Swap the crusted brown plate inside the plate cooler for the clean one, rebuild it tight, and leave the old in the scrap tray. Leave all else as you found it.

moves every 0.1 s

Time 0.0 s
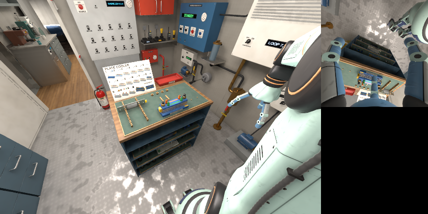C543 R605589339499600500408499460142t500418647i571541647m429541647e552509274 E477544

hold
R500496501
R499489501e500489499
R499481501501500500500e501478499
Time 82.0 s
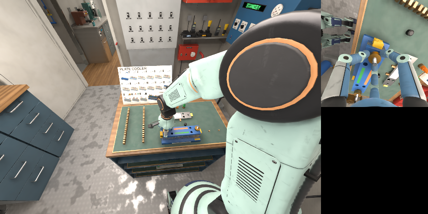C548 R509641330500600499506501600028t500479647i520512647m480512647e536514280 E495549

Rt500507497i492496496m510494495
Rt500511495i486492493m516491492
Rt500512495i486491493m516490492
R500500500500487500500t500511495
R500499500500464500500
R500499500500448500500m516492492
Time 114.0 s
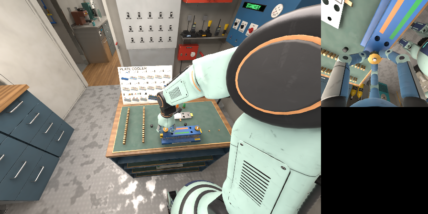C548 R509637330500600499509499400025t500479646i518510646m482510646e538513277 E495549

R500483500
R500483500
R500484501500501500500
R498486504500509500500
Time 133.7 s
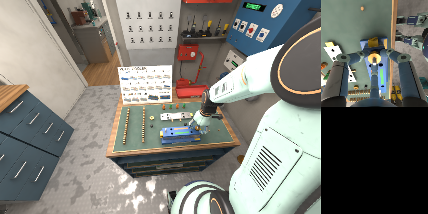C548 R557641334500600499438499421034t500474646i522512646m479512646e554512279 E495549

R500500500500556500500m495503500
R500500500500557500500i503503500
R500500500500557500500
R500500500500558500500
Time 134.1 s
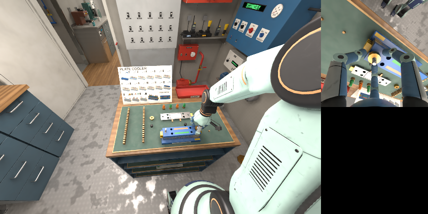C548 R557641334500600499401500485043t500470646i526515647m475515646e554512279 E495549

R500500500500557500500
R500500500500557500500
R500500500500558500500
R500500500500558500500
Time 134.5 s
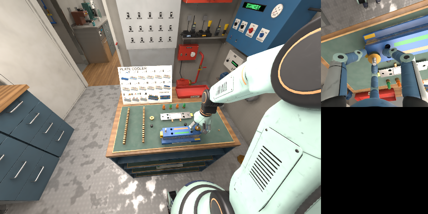C548 R557641334500600499433500574043t500470646i526515647m475515646e554512279 E495549

R500500500500557500500
R500500500500557500500
R500500500500558500500
R500500500500557500500
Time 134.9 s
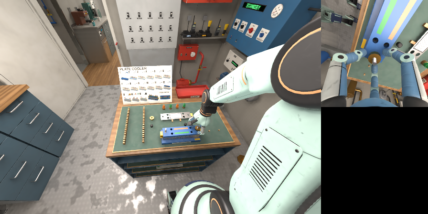C548 R557641334500600499513501599043t500470646i526515647m475515646e554512279 E495549

R500500500500558500500
R500500500500557500500
R500500500500558500500
R500500500500558500500
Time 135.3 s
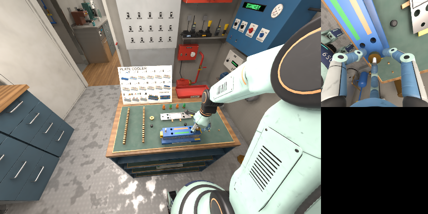C548 R557641334500600499584501554043t500470646i526515647m475515646e554512279 E495549

R500500500500558499500
R500500500500558499500
R500500500501557500500
R500500500501557500500
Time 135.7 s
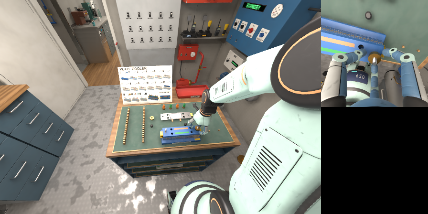C548 R557641334500600499596500470043t500470646i526515647m475515646e554512279 E495549

R500500500500558500500
R500500500500557500500
R500500500500558500500
R500500500500554500500
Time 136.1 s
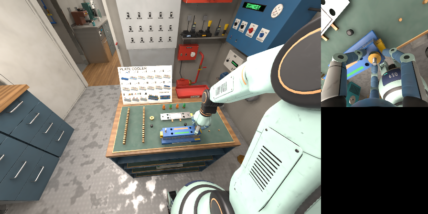C548 R557641334500600499540499408043t500470646i526515647m475515646e554512279 E495549

R500500500500533499500
R500500500500512499500
hold
hold
Rt500505500i496498500m504498500
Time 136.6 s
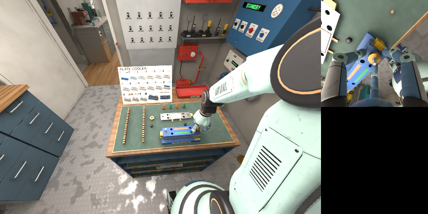C548 R557641334500600499521499402043t500470646i526515647m475515646e554512279 E495549

hold
Rt500505500i496497500m504498500
Rt500505500i496497500m504498500
Rt500505500i496497500m504498500
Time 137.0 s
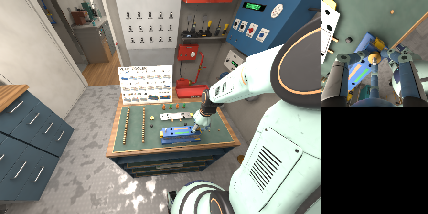C548 R557641334500600499521499402032t500476646i521512647m479513646e554512279 E495549

Rt500505500i496498500m504498500
Rt500499500i495498500m504497500
Rt500504498i495498498m504497498
Rt500510495i488493494m511493494
Rt500517493i482489489m518490490
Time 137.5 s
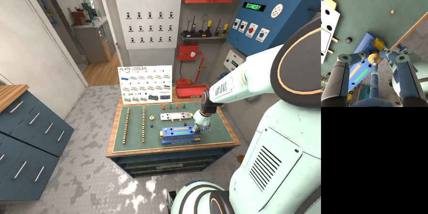C548 R557641334500600499521499402026t500479646i518510646m482511646e554512279 E495549

R499500500500496500500t500517492i481489488m519489489
R500500500500476500500t500516493i481489489
R500500500500454500500
R500499500500443500500
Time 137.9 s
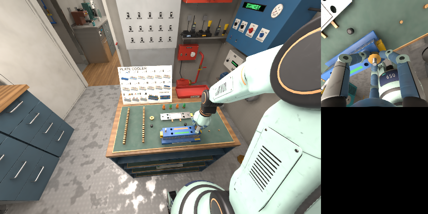C548 R557641334501600499562499422025t500480646i518511646m482510646e554512279 E495549

R500499500499442500500
R500499500499442500500
R500499500500441501500
R500499500500441501500
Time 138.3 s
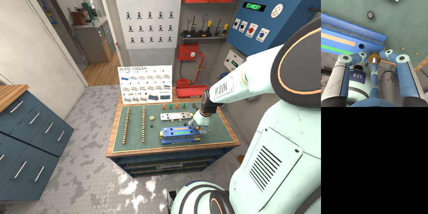C548 R557641334500600499600500499025t500480646i517511646m482510646e554512279 E495549

R500499500500442500500
R500500500500442500500i482487489
R500499500500442500500
R500499501500442500500
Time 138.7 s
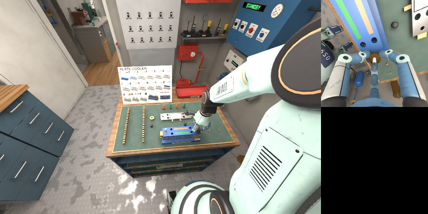C548 R557641334500600500565500576025t500480646i518510646m482510646e554512279 E495549

R500499501499441500500
R500499501499441500500
R500500501500442500500
R500499500500442500500
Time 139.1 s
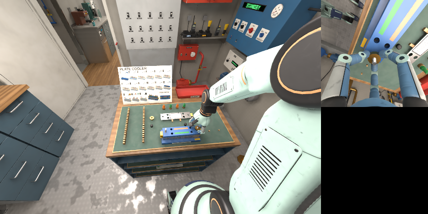C548 R557641334500600499494501600025t500479646i518510646m482510646e554512279 E495549

R499499500500441500500
R499500500500442500500
R500499500500442500500
R500499500500441500500
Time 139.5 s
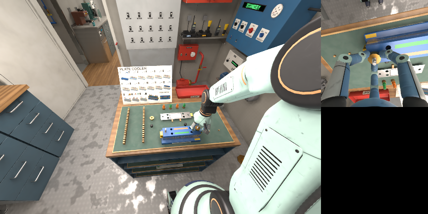C548 R557641334500600499413500549025t500479646i518510646m482510646e554512279 E495549

R499499500500442500500
R499499500500442500500
R500499500499442500500
R500499500499442500500
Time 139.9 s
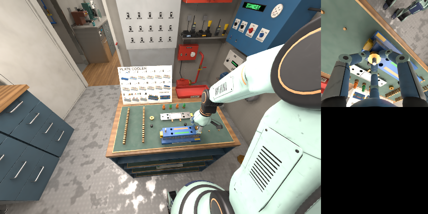C548 R557641334500600499407500464025t500479646i518510646m482510646e554512279 E495549

R499499500500442500500i483488490m519491490
R500499500500442500500
R500499500500446500500
R499500500500466501500
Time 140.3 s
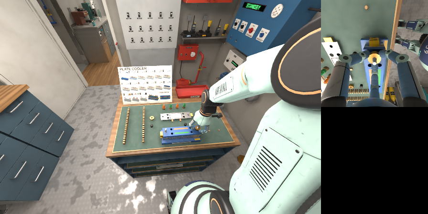C548 R557641334500600499461499408025t500479646i519509646m483511646e554512279 E495549

R500500500500487501500
R500499500500498500500
hold
Ri481489489m517489490
Rt500512495i485491493m513491493
Rt500504498i495497498m505497498
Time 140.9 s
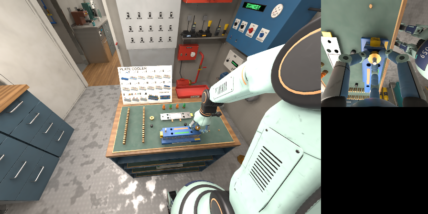C548 R557641334500600499465499406025t500479646i519509646m483511646e554512279 E495549

R500500500500501500500t500499500i501500500m499501500
R500500500500504500500t500497500i503501500m498502500
R500500500500509500500t500495500i504502500m496502500
R500500500500528500500t500492500i506505500m493503500
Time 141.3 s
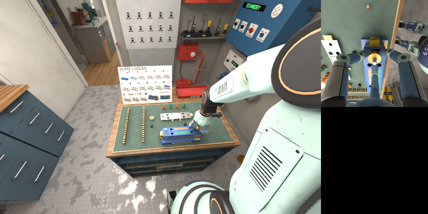C548 R557640334500600499454499411034t500475646i523511647m480513646e554512279 E495549

R500500500500547500500t500494500i504504500
R500500500500556500500t500497500
R500500500500557500500
R500500500500557500500
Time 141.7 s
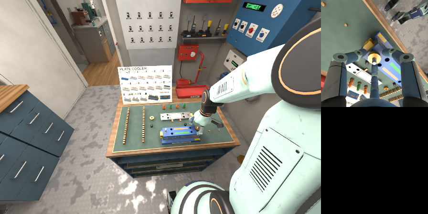C548 R557640334500600499403500474043t500470647i526514647m475515646e554512279 E495549

R500500500500558500500
R500500500500558500500
R500500500500557500500
R500500500500558500500
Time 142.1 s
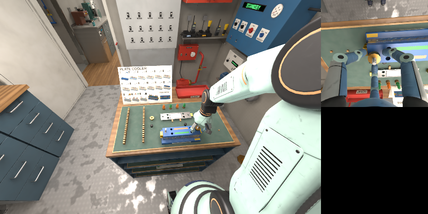C548 R557640334500600499418500557043t500470647i526514647m475515646e554512279 E495549

R500500500500558500500
R500500500500557500500
R500500500500558500500
R500500500500558500500
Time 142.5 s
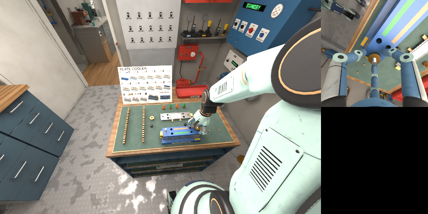C548 R557640334500600499491501600043t500470647i526514647m475515646e554512279 E495549

R500500500500557500500
R500500500500558500500
R500500500501557500500
R500500501501557500500
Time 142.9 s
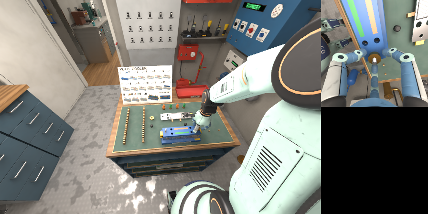C548 R557640334500600500570500571043t500470647i526514647m475515646e554512279 E495549

R500500500500558500500
R500500500500558500500
R500500500500558500500
R500500500500557500500
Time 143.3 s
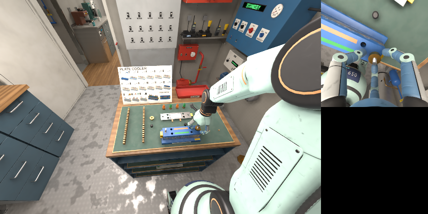C548 R557640334500600499600500492043t500470647i526514647m475515646e554512279 E495549

R500500500500557500500
R500500500500558499500
R500500500500558499500
R500500500500558500500
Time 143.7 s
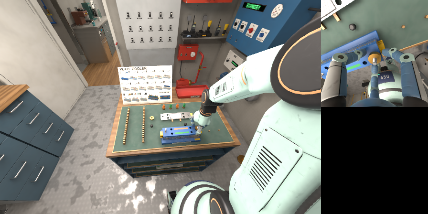C548 R557640334500600499566499425043t500470647i526514647m475515646e554512279 E495549

R500500500501554500500
R500500500500533500500
R500500500500511500500
R500500500
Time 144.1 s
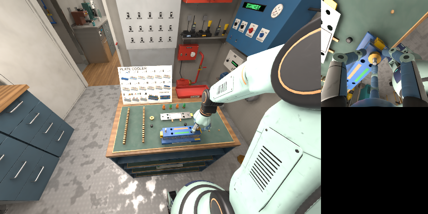C548 R557640334500600499521499402043t500470647i526514647m475515646e554512279 E495549

hold
Rt500505500i495498500m503498500
R500500500500500500500
Rt500505500i495498500m503498500
Rt500505500i496497500m503498500
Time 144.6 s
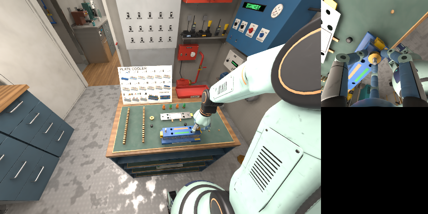C548 R557640334500600499521499402035t500475647i521513647m477514646e554512279 E495549

Rt500505500i496497500m503498500
Rt500505500i496497500m503498500
Rt500500499i500500499m503498501
Rt500499499i500500499m503498500
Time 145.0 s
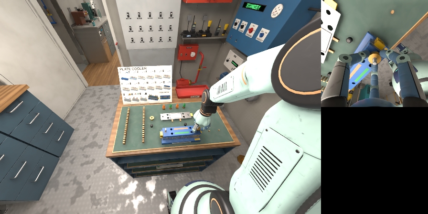C548 R557640334500600499521499402029t500478647i520512647m480512647e554512279 E495549

R500500500500496500500t500501500i498499499m500499500
R500500500500476500500t500508498i491494497m507496497
R500500500500454500500t500512496i485491494m512493494
R500500500500444500500t500514494i483489491m516492491
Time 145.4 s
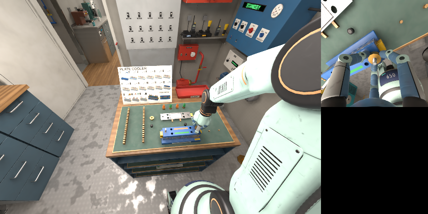C548 R557640334500600499562499422026t500479647i518511647m481510646e554512279 E495549

R500500500500442500500t500514493i482488490m518491490
R500500500500441500500t500516493i481487489m519491490
R500499500499441500500t500516492i480487488m520490489
R500499500499442500500
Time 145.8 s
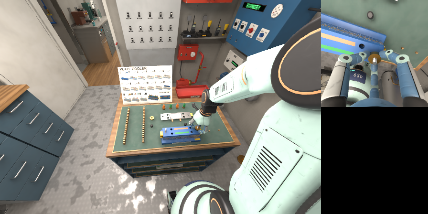C548 R557640334500600499600500499025t500480646i517511646m482510646e554512279 E495549

R500500500500441500500
R500499500500442501500
R500499501500442500500
R500499501500441500500
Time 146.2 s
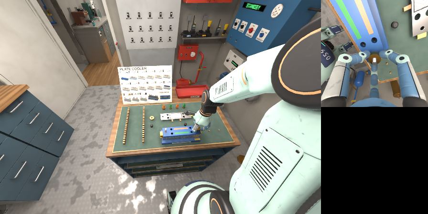C548 R557640334500600499573500568025t500480646i517511646m481510646e554512279 E495549

R500499501500441500500
R500499501499442500500
R500499501499442500500i481487489m520491490
R500499501500442500500
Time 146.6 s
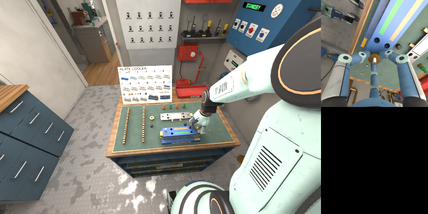C548 R557640334500600499494501600025t500480646i517511646m481510646e554512279 E495549

R500499501500441500500
R499499501500442500500
R499499501500442500500
R499499500500442500500
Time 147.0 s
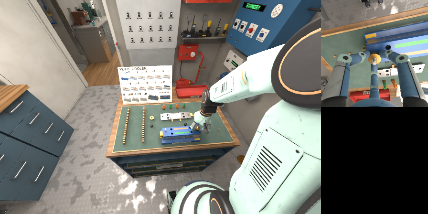C548 R557640334500600499413500550025t500479646i518510646m482510646e554512279 E495549

R499499500500441500500
R499499500500441500500
R499499500500442500500t500517492m520492490
R499499500500442500500
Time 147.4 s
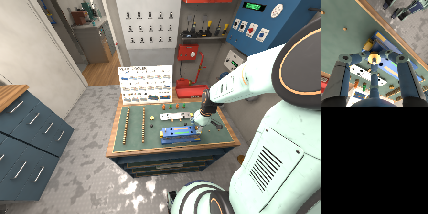C548 R557640334500600499407500464025t500479646i518510646m482510646e554512279 E495549

R499499500500441500500
R499499500500442500500
R500499500500446500500
R500499500500465500500
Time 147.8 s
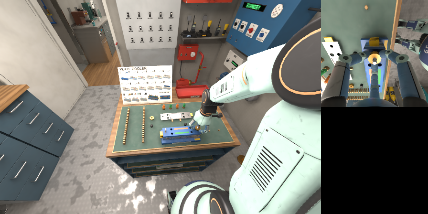C548 R557640334500600499455499411025t500480646i518510646m482511646e554512279 E495549

hold
Rt500514493i482489490m516493492
R499499500500500500500t500512495i485491492m513494494
Rt500509497i489493495m510496496
R500500500500501500500t500503499i496497499m503498499
R500500500500502500500t500499500i501500500m499500500
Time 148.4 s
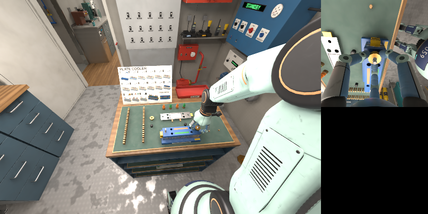C548 R557640334500600499465499406026t500479647i519511647m482511646e554512279 E495549

R500500500500503500500t500497500i502501500m498501500
R500500500500509500500t500495499i504502499m496502499
R500500500500528500500t500492499i506504499m493504499
R500500500500547500500t500494500m494503500
